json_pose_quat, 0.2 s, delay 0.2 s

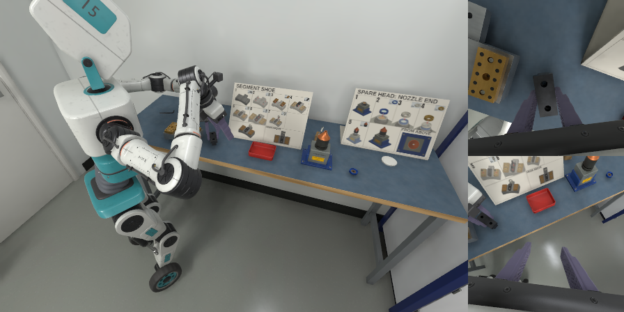R 384 -329 285, 42 0 -91, 0 -100 0, 64. L 498 -53 46, 0 0 -100, 89 -45 -1, 38. Base. Camera -8 -899 779, 45 59 -67, 79 -61 0
{"right": {"position": [0.384, -0.329, 0.285], "rotation": [0.000, -0.977, 0.001, -0.215], "gripper": 0.064}, "left": {"position": [0.498, -0.053, 0.046], "rotation": [0.003, -0.851, -0.525, 0.001], "gripper": 0.038}, "base": [0.000, 0.000, 0.000]}

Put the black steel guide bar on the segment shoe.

{"right": {"position": [0.383, -0.329, 0.286]}, "left": {"position": [0.469, -0.011, 0.118], "rotation": [0.001, -0.898, -0.441, -0.001], "gripper": 0.001}}
